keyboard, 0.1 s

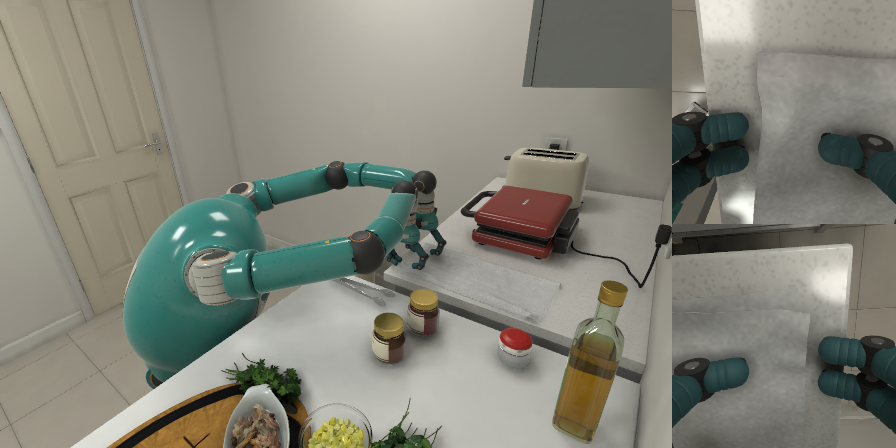R 171 614 977, 3 100 -1, -77 3 64, 41, tips 0 -30 130, 12 28 130, -12 28 131. L 242 614 1052, 3 100 -2, 77 -4 -63, 41, tips 0 29 129, 12 -29 130, -12 -29 131. Camera 614, -3 43 90, 100 7 0

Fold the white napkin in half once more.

-
